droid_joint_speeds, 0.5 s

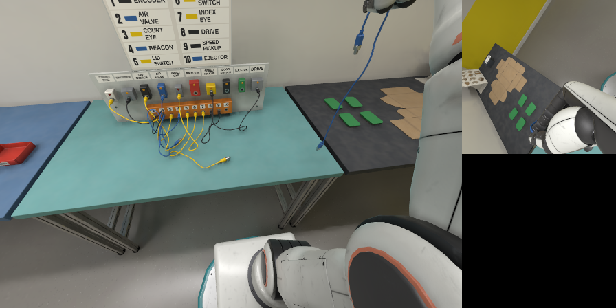R joints 10 -17 71 -70 112 116, 444 -226 1383, 85 -38 -37, -53 -54 -66, 0, tips 22 59 177, 23 74 179, 9 64 89, -14 61 79, -31 59 72. Torso joints 343. Base. Head -8 49. Camera 18 146 1407, 65 -9 -75, -14 -99 0

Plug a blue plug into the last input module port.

[0.00, 0.00, 0.00, 0.00, 0.00, 0.00, 1.00, 0.000, 0.000, 0.000, 0.000, 0.000, 0.000, 0.000, 0.000, 0.000, 0.000, 0.000, 0.000, 0.000, 0.000, 0.000, 0.000, 0.000, 0.000, 0.000, 0.00, 0.00]
